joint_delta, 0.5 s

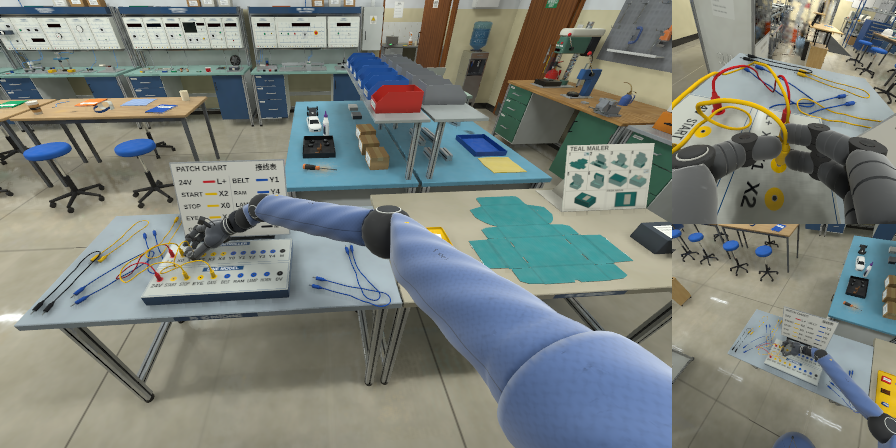R joints 72 -3 -91 52 -27 23 141, 901 457 81, 1 88 -47, 99 5 11, 0, tips 0 -14 157, 15 6 159, -15 12 160. Torso joints 729. Base. Head -5 38. Camera 144 -9 756, 78 -7 -62, -9 -100 0

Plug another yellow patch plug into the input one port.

R494501501497505503496499t500512493i500489494m500489494 B500500500
